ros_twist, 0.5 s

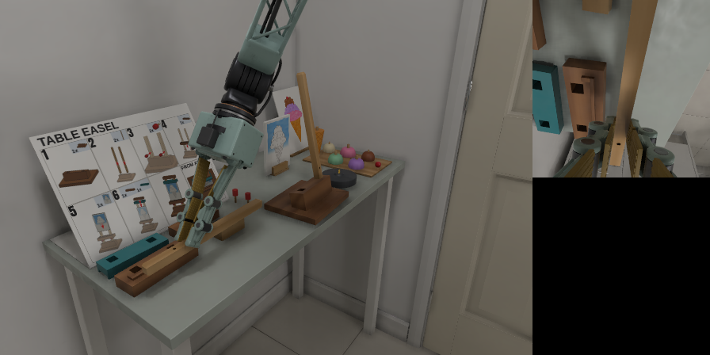R 792 112 92, 0 57 -82, -100 -2 -2, 17. Camera 254 526 486, 59 -71 -39, -78 -63 -2

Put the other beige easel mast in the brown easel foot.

twist: {linear: {x: -0.008, y: -0.105, z: 0.095}, angular: {x: -0.22, y: -0.34, z: 0.37}}
gripper: {position: 0.000}
